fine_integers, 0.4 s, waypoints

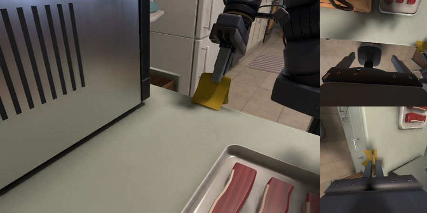R 432 -314 935, 51 0 -86, 86 -1 51, 9. L 443 -45 1054, 0 0 -100, 0 -100 0, 110. Camera 902 -153 1130, -72 -48 -49, -57 82 2
43207,-31445,93497,19262,19140,5279,915,44332,-4507,105414,-31400,-12,22,11000

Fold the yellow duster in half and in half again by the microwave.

46571,-30764,97492,20951,20838,2656,726,44348,-4526,105405,-31408,-13,9,11000
